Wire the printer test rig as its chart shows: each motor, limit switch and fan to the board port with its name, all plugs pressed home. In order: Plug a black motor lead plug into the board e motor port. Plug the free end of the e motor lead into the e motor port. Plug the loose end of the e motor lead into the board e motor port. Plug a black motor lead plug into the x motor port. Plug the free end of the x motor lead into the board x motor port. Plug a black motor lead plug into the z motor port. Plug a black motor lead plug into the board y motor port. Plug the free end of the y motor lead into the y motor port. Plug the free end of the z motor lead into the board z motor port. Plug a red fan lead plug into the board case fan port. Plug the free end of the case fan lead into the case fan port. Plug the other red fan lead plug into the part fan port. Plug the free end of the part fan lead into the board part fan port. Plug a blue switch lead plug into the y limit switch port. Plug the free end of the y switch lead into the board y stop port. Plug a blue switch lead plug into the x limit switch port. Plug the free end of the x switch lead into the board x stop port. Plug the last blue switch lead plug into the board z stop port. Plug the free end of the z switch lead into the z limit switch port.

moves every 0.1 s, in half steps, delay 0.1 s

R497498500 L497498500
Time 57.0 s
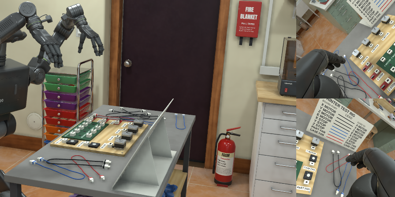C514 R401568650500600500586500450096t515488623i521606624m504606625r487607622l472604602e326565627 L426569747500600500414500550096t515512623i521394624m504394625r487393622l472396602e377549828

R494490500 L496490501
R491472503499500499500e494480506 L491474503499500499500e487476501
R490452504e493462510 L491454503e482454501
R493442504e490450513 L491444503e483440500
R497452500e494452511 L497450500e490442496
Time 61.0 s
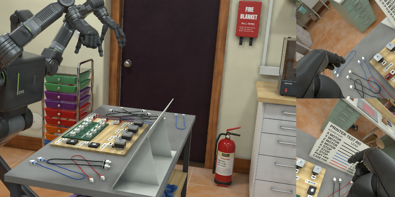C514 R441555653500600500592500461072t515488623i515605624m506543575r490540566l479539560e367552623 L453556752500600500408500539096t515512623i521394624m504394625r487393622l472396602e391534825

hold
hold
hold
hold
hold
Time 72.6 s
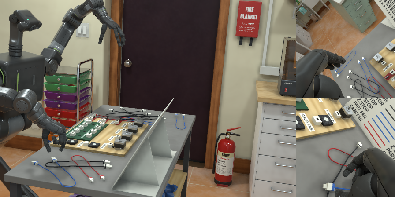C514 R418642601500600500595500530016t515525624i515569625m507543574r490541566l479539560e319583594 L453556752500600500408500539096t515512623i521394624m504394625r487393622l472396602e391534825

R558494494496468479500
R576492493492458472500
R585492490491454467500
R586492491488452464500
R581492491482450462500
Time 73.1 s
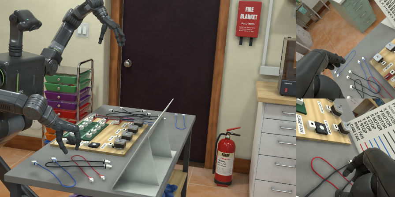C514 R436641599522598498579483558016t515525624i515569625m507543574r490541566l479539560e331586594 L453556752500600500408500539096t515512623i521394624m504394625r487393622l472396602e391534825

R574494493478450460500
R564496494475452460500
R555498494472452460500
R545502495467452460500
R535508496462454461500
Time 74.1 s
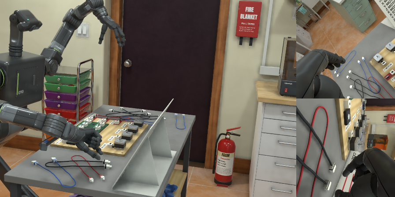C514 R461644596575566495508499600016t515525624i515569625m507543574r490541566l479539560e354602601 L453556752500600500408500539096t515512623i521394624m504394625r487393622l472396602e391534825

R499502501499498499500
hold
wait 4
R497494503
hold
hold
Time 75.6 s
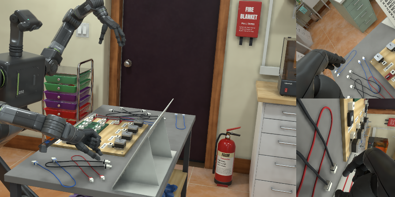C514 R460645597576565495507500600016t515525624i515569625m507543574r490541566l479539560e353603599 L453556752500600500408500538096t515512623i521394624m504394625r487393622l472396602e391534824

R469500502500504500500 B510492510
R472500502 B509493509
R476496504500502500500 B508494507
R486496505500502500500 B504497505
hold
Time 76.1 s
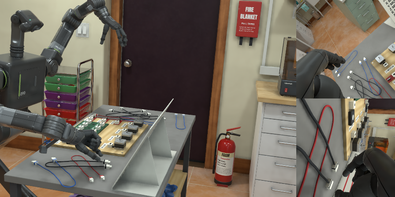C514 R461645596576565495506500600016t515525624i515569625m507543574r490541566l479539560e351603591 L455556750500600500407500536096t515512623i521394624m504394625r487393622l472396602e391534821

R496496504
hold
hold
hold
hold
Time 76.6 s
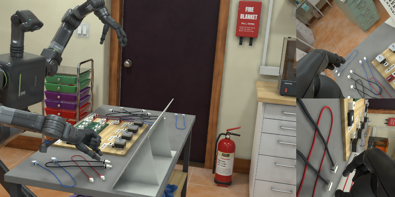C514 R460645596576565495507500600016t515525624i515569625m507543574r490541566l479539560e351602591 L455556751500600500406500535096t515512623i521394624m504394625r487393622l472396602e390534821

hold
hold
R510508502500494500500
R523520498500488500500
R533534496500482500500
R530536496499480499500
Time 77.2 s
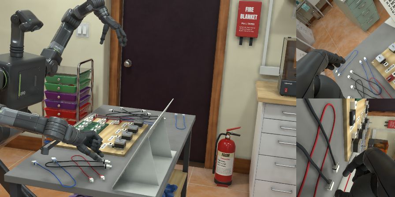C514 R462647596576565498503500600016t515525624i515569625m507543574r490541566l479539560e355604592 L455556750500600500406500535096t515512623i521394624m504394625r487393622l472396602e390534821

R520530497499482499500
R507520499500488500500
R500508500500494500500
hold
hold
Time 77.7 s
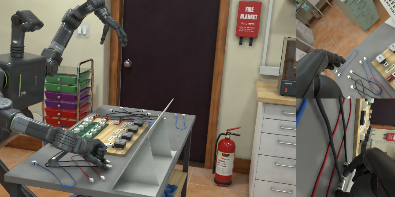C514 R467654596576564508490500600016t515525624i515569625m507543574r490541566l479539560e367608599 L455556750500600500406500535096t515512623i521394624m504394625r487393622l472396602e390534821

Rt500503500i500499500
Rt500506500i500496500
hold
Rt501505500i500496500
Rt501504500i500496500
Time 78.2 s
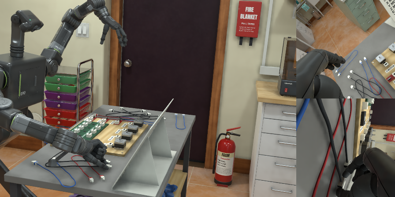C514 R467654596576565508490500599010t514529624i515566625m507543574r490541566l479539560e367608599 L455556750500600500406500535096t515512623i521394624m504394625r487393622l472396602e390534821

Rt501504500i501495500
Rt501505500i501495500
Rt501503500i501494500
R497498500t501508497i501491497r500500499
R499490499t502517494i503483494m500500497r500500497l501500497
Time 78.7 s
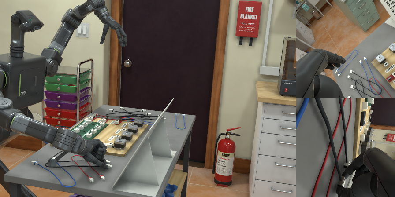C514 R467654596576564508490500599006t515532625i515563626m507543574r490541566l479539560e367608599 L455556751500600500406500535096t515512623i521394624m504394625r487393622l472396602e390534821

R499476499t503524490i504476490
R500452500t502517494i503484494m500500497r500500497
R499436501t501510497i502490497m500500497r500500497l501501497
R497440503m500500497
R497452503m500500497r500500497
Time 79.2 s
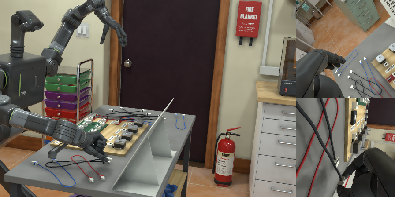C514 R467644595576565508490500599005t515533624i516562625m507544570r490540562l479539556e366604597 L455556750500600500406500535096t515512623i521394624m504394625r487393622l472396602e390534821

R500474503i501490497m500500497r500500497l500500498
hold
Rm500500497r500501497l500500498
hold
Rm500500497l500501499
R497490503494496500500
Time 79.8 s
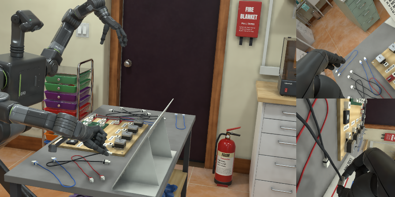C514 R467640596576565508490500599005t515533624i515562625m507544565r490541558l479540552e366602597 L455556750500600500406500535096t515512623i521394624m504394625r487393622l472396602e390534821

R496482504486488500500m500501498r499501499l500501499
R493472513469476500500
R490468524455466499500
R487466538445458501500t501511497i502489497r500501499l500501499
R481474549441456502500t501514496i502486496
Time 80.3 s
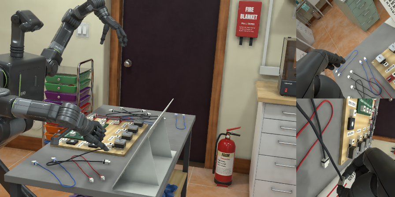C514 R466636598575566506475519595006t515533624i515562625m507545563r490542557l478541551e367596597 L455556750500600500406500535096t515512623i521394624m504394625r487393622l472396602e390534821

R476480556441454502500t501511496i502489496r500501499
R472484563442454503500t501510497
R472488569445454503500t501512496i502487495
R470490579446454505500t502515495i502485495e508452511
R470490582446454505500t502517494i503483494
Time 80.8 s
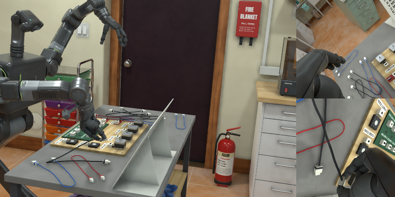C514 R461632610573569502446556562006t515533624i516562625m507545562r490543556l478542551e366585597 L455556750500600500406500535096t515512623i521394624m504394625r487393622l472396602e390534821

R468490584448454506500t502520493i503481493
R465494581449456508500t503522492i504479492
R465496584449456508500i504478491
R465496584449456508500
R465498584449454508500
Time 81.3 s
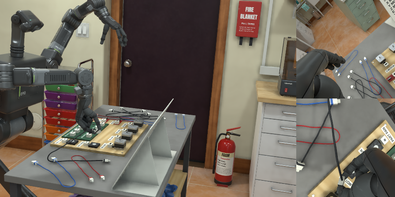C514 R452630633569572497428569500005t515534624i517562625m507545562r490543556l478542551e371574603 L455556751500600500406500535096t515512623i521394624m504394625r487393622l472396602e390534821

R465498581450454509500
R466500580450452509500
R469500574449452511500e547458569
R472502566449450511500
R474504559447448512500
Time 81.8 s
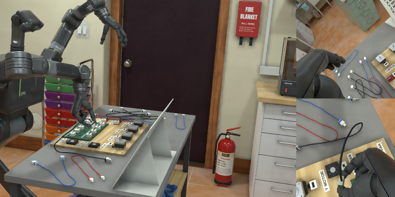C514 R444631653566575492436551443004t515534624i518562625m507545562r490543556l478542551e382565617 L455556751500600500406500535096t515512623i521394624m504394625r487393622l472396602e390534821

R477510551449448513500
R482520539452452513500t504522492
R487532529457456513500
R491536517467466509500t504519493i500481492
R496530507479478507500t504512497i499487496
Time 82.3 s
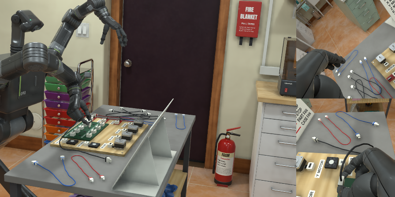C514 R439635665562577487466511407004t515534624i518562625m507545562r490543556l478542550e392560634 L455556751500600500406500535096t515512623i521394624m504394625r487393622l472396602e390534821

R496520501489488503500t503509497i499490497
hold
hold
R499498499t500510497
hold
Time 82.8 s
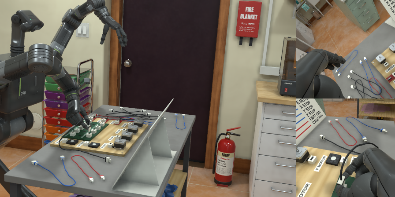C514 R439640666561578485477500403005t517533624i515562625m507545562r490543556l478542551e395562638 L455556751500600500406500535096t515512623i521394624m504394625r487393622l472396602e390533821

hold
hold
hold
R499500496
hold
hold
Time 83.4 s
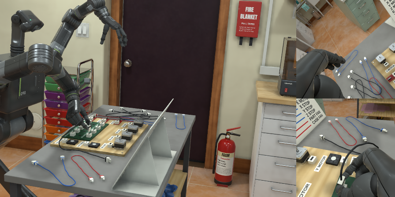C514 R439640666561578485476500403006t517533624i515562625m507545562r490543556l478542551e395562638 L455556751500600500406500535096t515512623i521394624m504394625r487393622l472396602e390534821

hold
R499502499497492503500t499510497
R499506499494486503500
R497510497
R499510499
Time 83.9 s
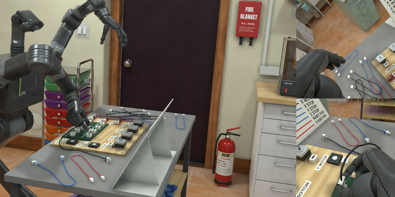C514 R439641666561578487481498402005t516533624i515563625m507545562r490543556l478542550e395562638 L455556751500600500406500535096t515512623i521394624m504394625r487393622l472396602e390534821

R499510499
R499510499
hold
Rt500511497i502488496
Rt499513496i502486495
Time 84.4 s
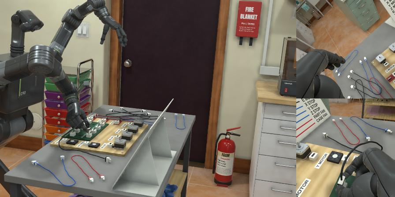C514 R439643666561578487482498402005t516533624i515562625m507545562r490543556l478542550e396563638 L455556751500600500406500535096t515512623i521394624m504394625r487393622l472396602e390533821

Rt500516495i503483494
Rt500518494i503482494
R501504499499500504500t502529488i505472488m500500501r500500501l500500501
R503506500497502511500t503537481i507465481
R503508500496504513500i507465481
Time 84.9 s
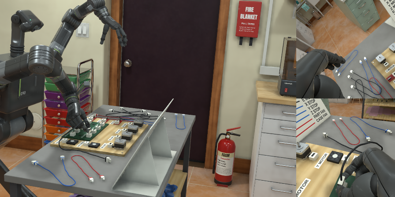C514 R439643666560579487482497402005t516533624i516561625m507545563r490543556l478542551e396563638 L455556751500600500406500535096t515512623i521394624m504394625r487393622l472396602e390533821

R501514499t503537481i506464480r500500499
R499518499i507464480m500500499
R497520497500500503500l501500499
R499516496
hold
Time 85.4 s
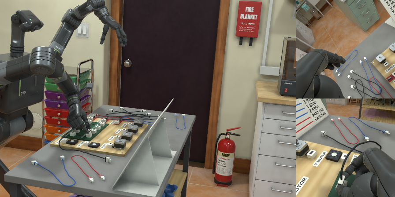C514 R439645666556581484481494402004t517534624i516561625m507545562r490543556l478542551e397565640 L455556751500600500406500535096t515512623i521394624m504394625r487393622l472396602e390533821

hold
R499508496
R499504496
R500502497
R500500497
hold
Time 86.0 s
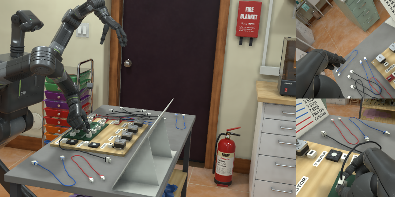C514 R439645666556581484481494402004t516534624i516561625m507545562r490543556l478542551e397565640 L455556751500600500406500535096t515512623i521394624m504394625r487393622l472396602e390533821

hold
Rt501528488i505471487
Rt500510497i502490497
R497500497t500499500i500501500
Rt500499500
Rt500498500i499501500
Rt500498500i500502500
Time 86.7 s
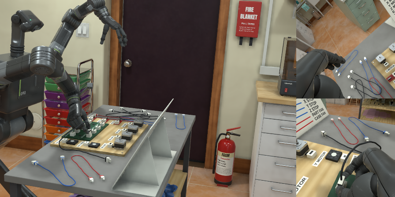C514 R439645666556582484481494402007t516532624i516563625m507545562r490543556l478542551e397565640 L455556751500600500406500535096t515512623i521394624m504394625r487393622l472396602e390533821

Rt500493500i500506500m500500502r500499502l500499501
Rt499492500i500507500m500499506r500497503l501497503
Rt499494500i499504500m499499509r500498506l500499504
Rt499498500m499499507r500499504l501498504
Rm499500506r500500503l500499505
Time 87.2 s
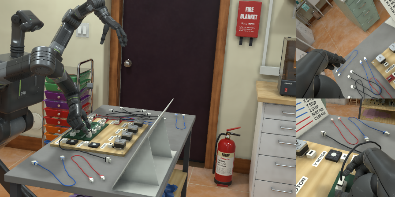C514 R439645666555582484481494402018t515524624i515570625m507543569r490540560l478540554e397565640 L455556751500600500406500535096t515512623i521394624m504394625r487393622l472396602e390533821

R499498499i500499500m500500502r500501504
R499496499501502499500m500500502l500500503
R493484498506510497500m500500502r500501503
R490472498511520495500r500500502l501500502e490484493
R490462493523538489500m500501501
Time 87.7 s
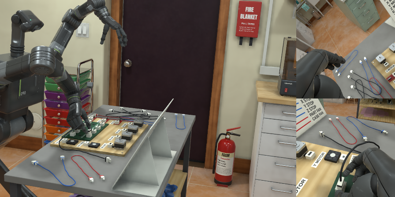C514 R439644666556582484479495402017t515524624i515570625m506543573r490541564l478539558e396564640 L455556751500600500406500535096t515512623i521394624m504394625r487393622l472396602e390534821

R493460487531554486500r500499501l500500501
R499468482537562484500
R505480476537562481500t500502500i500497500
R509492469537562481500t500504500i500495500
R515496463537562481500t500504500
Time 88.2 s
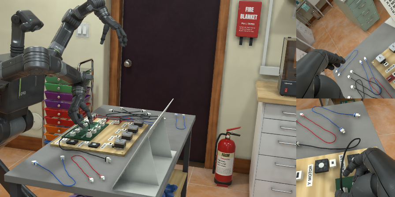C514 R439636662558579479437527428016t515525624i515568625m506544574r490540566l478539560e392563632 L455556751500600500406500535096t515512623i521394624m504394625r487393622l472396602e390534821

R518498458539562479500t500499500i500499500
R519500456539562477500t501507498i501493498m500500499r500500499l501500499
R519502451539560477500t500501500i500499500m500500501r499500500l501500500e468520447
R522502445539558477500t500504499i500495499m500499500e464516449
R524502444539556477500t500509498i501490497m500500498r500500498l500501498e461524446
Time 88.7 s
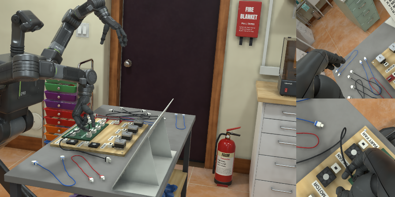C514 R444636650559576473420557483008t516530623i516563625m506544574r490540566l479539559e386569619 L455556751500600500406500535096t515512623i521394624m504394625r487393622l472396602e390534821

R526500444539558474500t500499501i500501501m500500501r500500501l500501500e460526447
R525502445539558474500t500502500i500498500m500501500r501500500
R525502442537556472500t500494502i499509502m500500502r500500501l500500501
R524504444537554472500i499505501
R524502444539554471500i499504501
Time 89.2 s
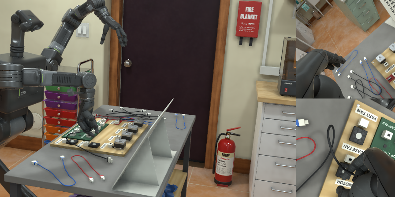C514 R451637636561572467441569542006t515531624i516562625m506544574r490540566l479540559e376575606 L455556751500600500406500535096t515512623i521394624m504394625r487393622l472396602e390533821

R523502447539554471500
R523502449539554468500
R522502454540554467500
R519502456540554467500
R518502461540552467500
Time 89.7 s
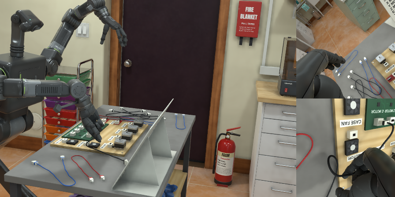C514 R457638623562568461490556582010t515529624i515564626m506544575r490540566l478540559e363584596 L455556751500600500406500535096t515512623i521394624m504394625r487393622l472396602e390533821

R516504465539552465500
R513508471540552464500e452524479
R510514473540552464500
R506518480536546465500
R503522489532538469500
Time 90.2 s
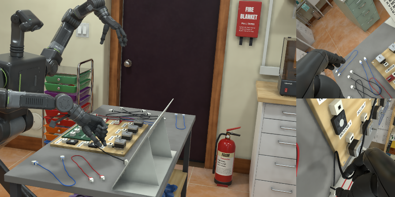C514 R461640614562564455543520588010t515529624i515564626m506544575r490540566l478540559e351591590 L455556750500600500406500535096t515512623i521394624m504394625r487393622l472396602e390533821

R501522496523528478500
R501516499514518486500
R501508499507508493500
R500502500i500500499m499500499
hold
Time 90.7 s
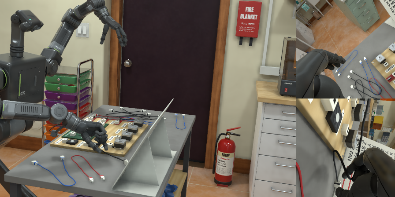C514 R462645613563562453559500581010t515529624i515564626m506544575r490540566l478540559e347599589 L455556750500600500406500535096t515512623i521394624m504394625r487393622l472396602e390533821

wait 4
Ri500501501m501500500
R500498503
hold
hold
hold
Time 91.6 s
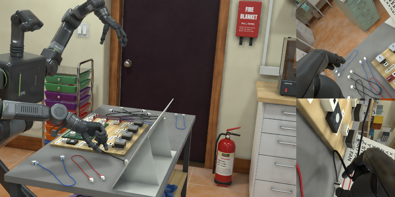C514 R462645613563562453559500581010t515529624i515565626m507544574r490540566l478540559e347599589 L455556750500600500406500535096t515512623i521394624m504394625r487393622l472396602e390533821

B497503495
B489511481
B481521465
B477527457
B479524462
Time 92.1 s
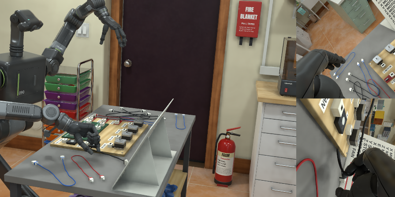C514 R451645611560562449565500576010t515529624i515565626m507544574r490540566l478540559e338599594 L454556748500600500409500542096t515512623i521394624m504394625r487393622l472396602e393534824

B487514478
hold
hold
R503508486
hold
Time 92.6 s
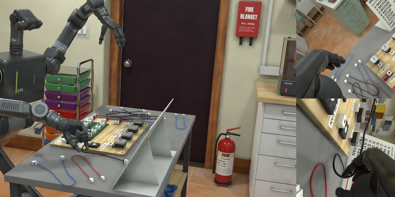C514 R443645612557562446569500573010t515529624i515565626m507544574r490540566l478540559e325599603 L453556749500600500412500547096t515512623i521394624m504394625r487393622l472396602e397533827

hold
hold
hold
hold
hold
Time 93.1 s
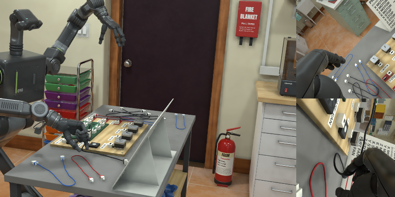C514 R443644613557562446569500573010t515529624i515565626m507544574r490540566l478540559e325599603 L453556750500600500411500547096t515512623i521394624m504394625r487393622l472396602e397533828

hold
hold
R520494503t500503499i500497499
R545490501500502500500t500507498i501492498m500500499r500500499l500500499
R581484500500508500500t500503499i500497499m499500500r500500501l500499500
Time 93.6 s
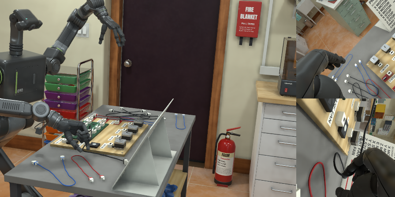C514 R445644612557562446569500573009t515530624i515563625m507544574r490540566l478540559e327599603 L452556749500600500411500547096t515512623i521394624m504394625r487393622l472396602e397533827

R608480499499514499500t500506499i501494499m500500499r500500499l501500499e603500529
R624476502499520499500t501510497i502491497m500500497r500500497l501500497e622512543
R624476499497524497500t501512496i502488496r500500497e621520556
R606492500497528497500t499495502i498506502m500500502r500500501l500500501e608538563
R583506497497528497500i497512503r500500502l500500502e591538562
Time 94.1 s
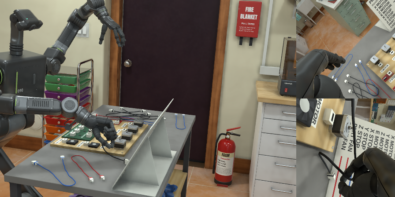C514 R473640612549561438579500562000t516541621i518552622m507544571r490540563l479539556e352601611 L453556750500600500411500547096t515512623i521394624m504394625r487393622l472396602e397533827

R550522497499520499500t499491503i497513504m500500504e557538545
R520522495i498509502r500500501l500500501e524528522
R501518499m499499500
Ri499504500
Ri499503500
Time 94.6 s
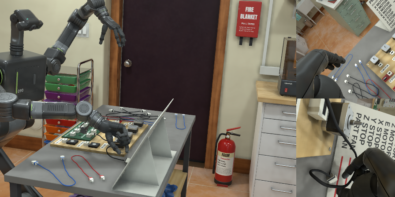C514 R482644611542560432585500552008t515532624i515565626m506544576r490540566l479539559e365609620 L453556749500600500412500547096t515512623i521394624m504394625r487393622l472396602e397534827

Ri499502500
Ri499502500m500498498
Ri499501500
hold
Ri499502500m500499497
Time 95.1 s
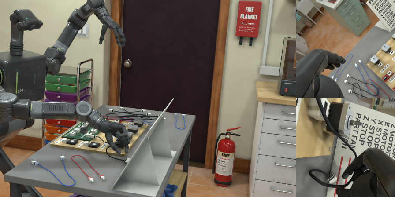C514 R482644611542560432585500553007t515531624i515563626m506544576r490540566l478539559e365609620 L453556750500600500411500547096t515512623i521394624m504394625r487393622l472396602e397534827

Ri499502500
R496490501500496497500t500495500i499507499
R493478501503488494500i499509499
R492472500506476492500i499510500
R492482500509468489500i499509500
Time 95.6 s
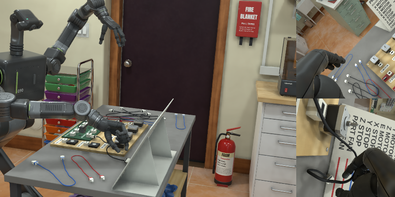C514 R481642612547560435582498557012t515527624i515566624m506544574r490540566l478539559e363608619 L453556750500600500411500547096t515512623i521394624m504394625r487393622l472396602e397534827

R490494498510466487500
R494508497509476489500i499505500m500499499e482514490
R497518497504488493500i499503501e492524500
R499520501i499501501
Ri499499501
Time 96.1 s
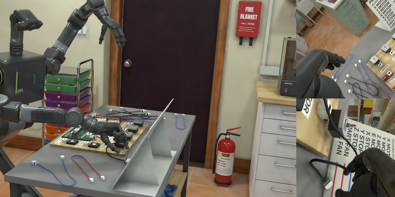C514 R481644612563559450568488572017t515526624i514572625m506543573r490540566l478539559e358609616 L453556749500600500412500547096t515512623i521394624m504394625r487393622l472396602e397534827

Ri500498500
Ri500497500
Ri500497500m500500501
Ri500497500
Ri500496500
Rm500501501
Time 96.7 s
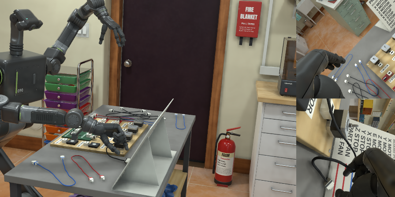C514 R481644612563559450568488572015t515526624i514570626m506542573r490540566l478539559e358610616 L453556749500600500411500547096t515512623i521394624m504394625r487393622l472396602e397533828

Ri500497500m500501502
Ri500497499
Rm500501502
hold
Ri500499500m500501501
